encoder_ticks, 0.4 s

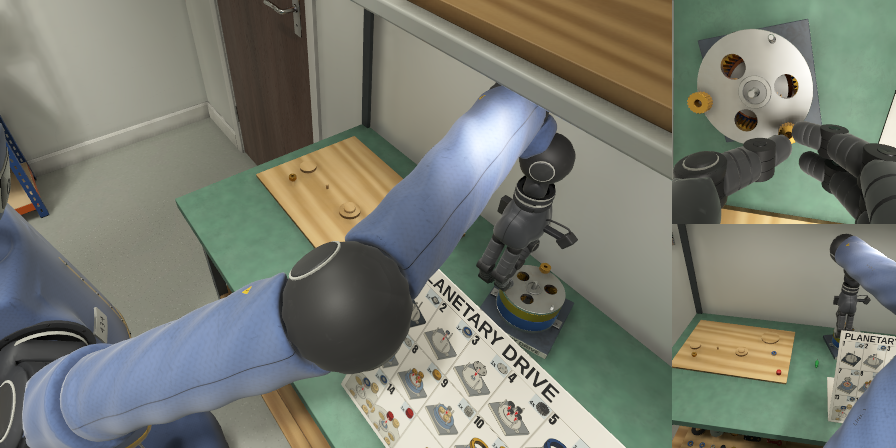R joints 137 32 -135 78 -84 40 -66, 850 -380 118, 0 0 -100, -99 -17 0, 3, tips 0 -5 174, 15 16 175, -15 25 178. Torso joints 340. Base. Camera 293 -747 844, 34 62 -71, 87 -49 -2
3609,2409,511,2941,1097,2508,1294,3,0,-5,174,15,16,175,-15,25,178,340,0,0,2048

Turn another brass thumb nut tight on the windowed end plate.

3602,2406,511,2928,1090,2504,1817,0,0,2,170,15,7,171,-15,25,178,340,0,0,2048
